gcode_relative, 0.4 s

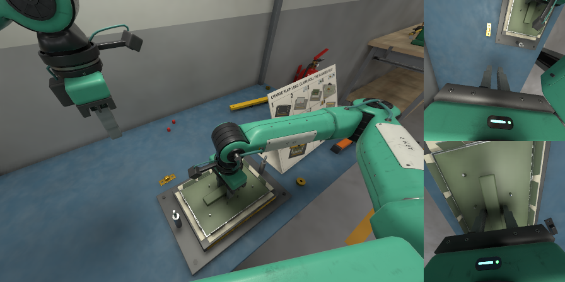R 390 -102 917, 0 -1 -100, 92 40 -1, 39. L 423 137 1173, 0 0 -100, -92 -40 0, 13. Base. Head -10 45. Camera 135 -14 1399, 69 -12 -71, -17 -98 0

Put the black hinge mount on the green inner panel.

T1 G91 G1 X-0.3 Y-0.4 Z21.4
T2 G91 G1 X10.8 Y-13.4 Z-12.7 A0.0 B0.0 C1.0 S40.2
